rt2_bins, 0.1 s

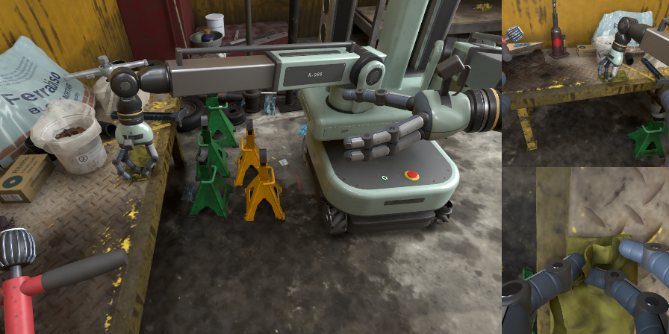R 297 -823 469, 21 -8 -97, 12 -99 11, 12, tips 0 -9 145, 12 36 146, -12 4 144. L 540 -370 759, -27 -95 -18, -96 28 0, 126, tips 0 75 145, 12 -74 147, -12 -74 147. Camera 916 -546 1024, -73 3 -68, 8 100 -4

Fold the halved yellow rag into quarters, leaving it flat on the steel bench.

0 128 128 128 125 117 125 235 128 128 128 128 128 128 128 128 128 128 128 128 128 128 128 0 128 128 128 128 128 128 128 128 128
